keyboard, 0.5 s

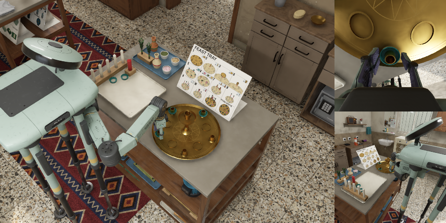R -36 1542 1100, 0 100 0, 32 0 -95, 56. Base. Camera 2377, 0 78 63, 100 -1 0

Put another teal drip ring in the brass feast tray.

> a1 r24 w3 z3
